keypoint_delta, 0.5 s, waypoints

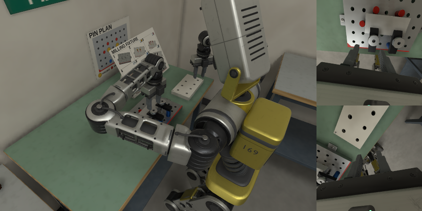R 239 583 890, 0 100 0, 96 0 28, 36. L -7 578 642, 0 100 0, 64 0 77, 50. Base. Camera 740, 2 67 74, 100 -2 0

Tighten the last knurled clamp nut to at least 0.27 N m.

R499500500501499500501499500 L501468428500499499500499499 B500500500
